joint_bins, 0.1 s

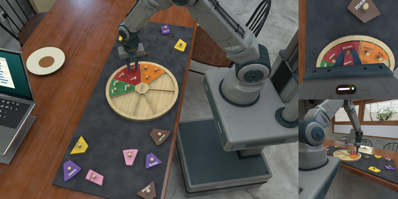R joints 16 39 -18 109 21 35 37, 481 -245 779, 0 0 -100, -99 -10 0, 24. Torso joints 449. Base. Camera 500 556 1661, -7 -56 -82, -99 13 -1

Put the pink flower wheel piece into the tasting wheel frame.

133 127 129 124 125 132 119 57 128 128 128 128
